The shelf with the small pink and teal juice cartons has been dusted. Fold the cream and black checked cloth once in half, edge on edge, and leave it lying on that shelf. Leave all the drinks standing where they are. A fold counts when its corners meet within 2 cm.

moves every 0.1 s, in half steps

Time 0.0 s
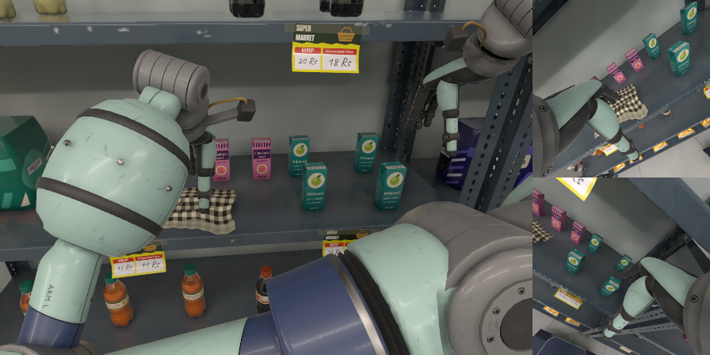C529 R567549381500600501489499599096t515488623i521606624m504606625r487607622e647506382 L475569371500600499510499401096t515512623i521394624m504394625r487393622e454569283

R501500498 L500500497
R500498497 L493508512507500501500t500497501i500503501m500504500r500504500
L479526539516500502500t500495501i500505501m500505500r500505500
L469538555520500503500t500492501i500508501m500508500r500508500
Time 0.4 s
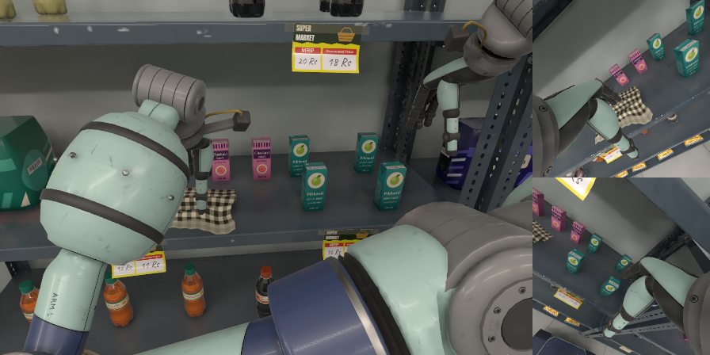C529 R567549381500600501489499599096t515488623i521606624m504606625r487607622e647507382 L472573377499600506510506401095t515508624i521399625m504398625r488398622e455571282

L467540561523500503500i500506500
L468540564519500502500t500495500i500507500m500507500r500507500
L468540564t500495500m500505500r500505500
L469538562500500500500t500495500i500505500m500505500r500505500
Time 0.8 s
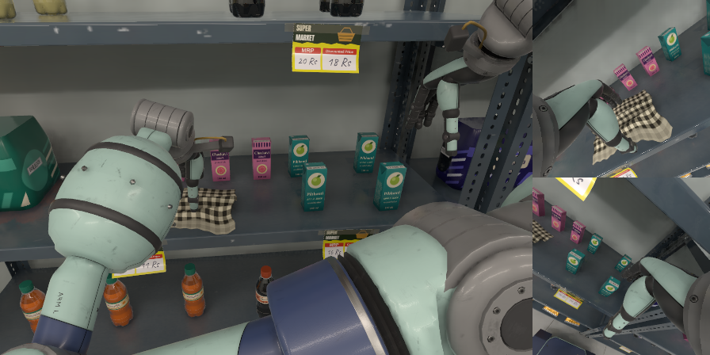C529 R567549381500600501489499599096t515488623i521606624m504606625r487607622e647506382 L466581391499599515510515402080t515501624i521407625m504406625r488405622e455572283

L471534559490500500500t500495500i500505500m500505500r500505500e469380542
L472530552484500500500t500495500i500505500m500505500r500505500e471334553
L470526545483498499500t500495500i500505500m500505500r500505500e484316562
L470524545486498499500t500495500i500505500m500505500r500505500e504316579
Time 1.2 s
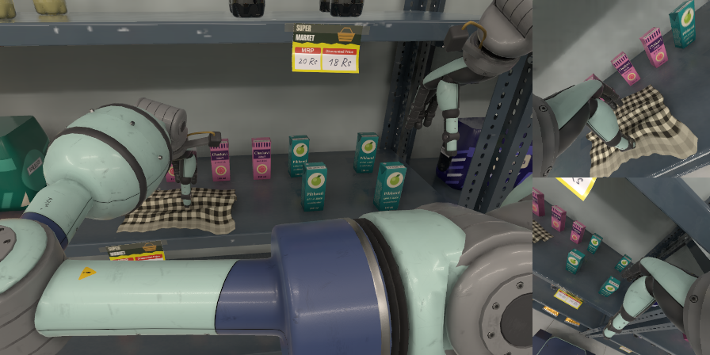C529 R567549381500600501489499599096t515488623i521606624m504606625r487607622e647506382 L460589403499600503510503401068t515495624i521413625m504412625r488411622e451548291

L479516539491500498500t500495500m500505500r500504500
L489506520496500499500t500492500i500504500m500502500r500503500
L499500502t500499500i500501500r500501500
R499498494 Lt499500500m500501500r500501500
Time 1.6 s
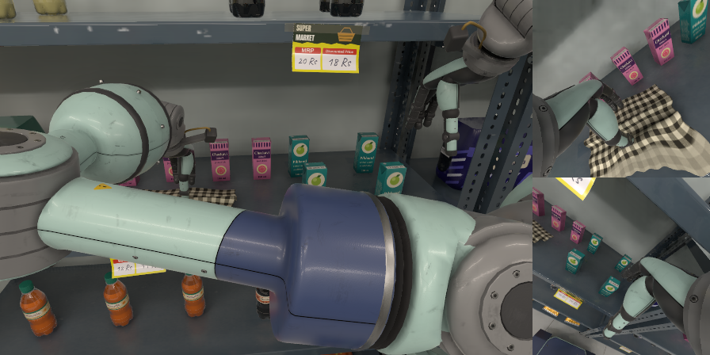C529 R567549381500600501489499599096t515488623i521606624m504606625r487607622e647506382 L458591407500600499510499400058t515489624i521417625m504415625r488415622e452532299

Lt500502500i500499500m500501500
hold
hold
L500496490
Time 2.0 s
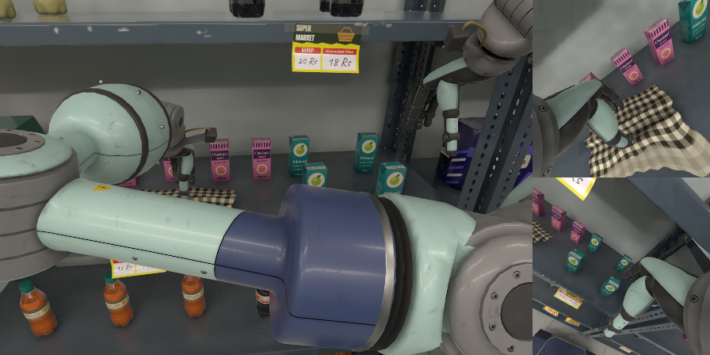C529 R567549381500600501489499599096t515488623i521606624m504606625r487607622e647506382 L458591407500600500510500400060t515491624i521416625m504416625r488415622e452532299

hold
hold
hold
hold
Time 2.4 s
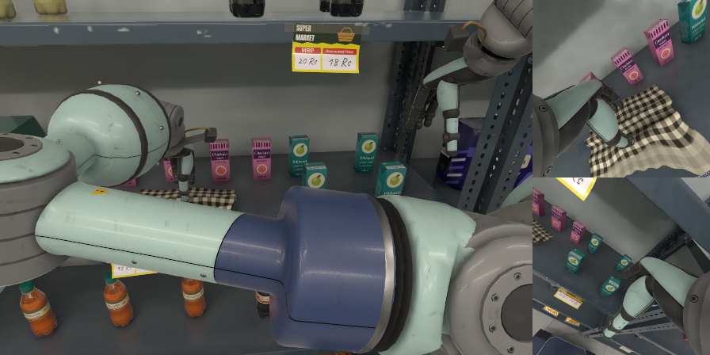C529 R567549381500600501489499599096t515488623i521606624m504606625r487607622e647506382 L458591407500600500510500400060t515491624i521416625m504416625r488415622e452533299

L499520492
L499540492
L499546492
L501536493
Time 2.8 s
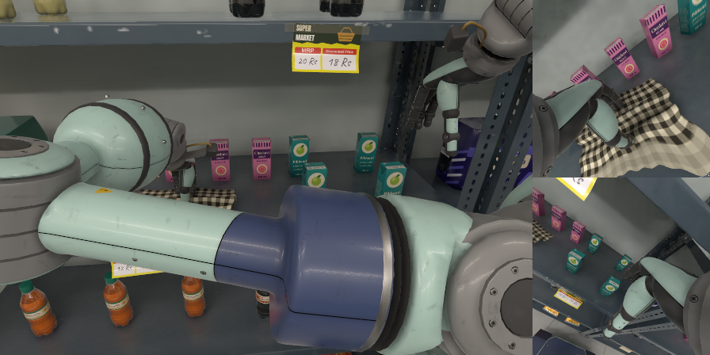C529 R567549381500600501489499599096t515488623i521606624m504606625r487607622e647506382 L458599407500600499510499401060t515491624i521416625m504416625r488415622e452533300

L501524493
L501514493
L499512492
R498500499
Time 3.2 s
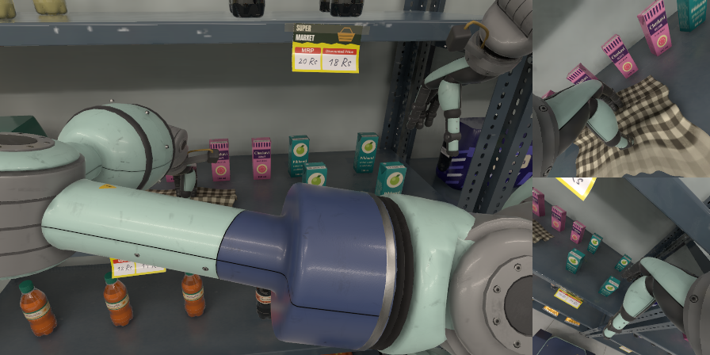C529 R567549380499600501489499599096t515488623i521606624m504606625r487607622e647506382 L458600407500600500510500400061t514492624i521416625m504416625r488415622e452533301

Lt501499500
hold
hold
L517510485500496500500m500499501
